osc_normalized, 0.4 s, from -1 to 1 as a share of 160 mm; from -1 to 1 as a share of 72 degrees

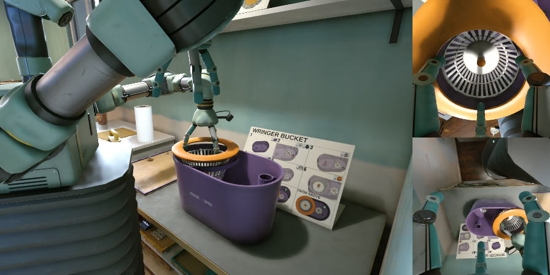R 361 -128 1280, 0 0 -100, 0 100 0, 142, tips 0 -82 147, 71 41 147, -71 41 147. L 466 165 1042, 0 0 -100, 28 -96 0, 138, tips 0 76 148, 67 -40 147, -67 -40 147. Base. Camera 269 -629 1332, 23 93 -29, 97 -25 -1

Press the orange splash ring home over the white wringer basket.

[0.000, 0.000, 0.000, 0.000, 0.000, 0.000, -1.00, 0.000, 0.000, 0.000, 0.000, 0.000, 0.000, 0.000, 0.000, 0.000, -0.001, -0.003, -0.098, 0.000, 0.000, 0.000, -0.99, 0.000, 0.000, 0.000, 0.010, 0.000, -0.002, -0.012, 0.001, -0.008, 0.000, 0.000, 0.000]
